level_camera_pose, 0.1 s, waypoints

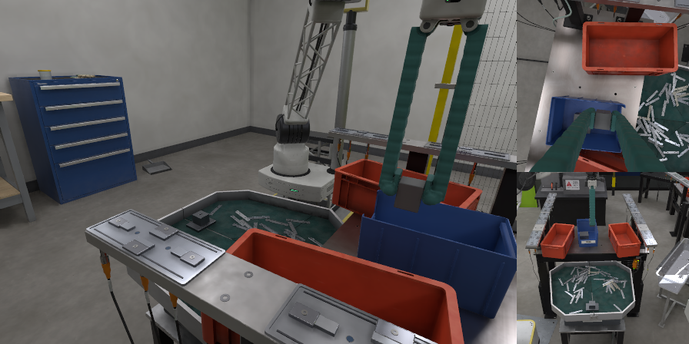R 277 204 477, -1 100 1, -84 -1 55, 39. Camera 510, 0 36 93, 100 -1 0
R569551369499600501416499555039

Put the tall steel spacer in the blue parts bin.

R582551360500600500416500554026
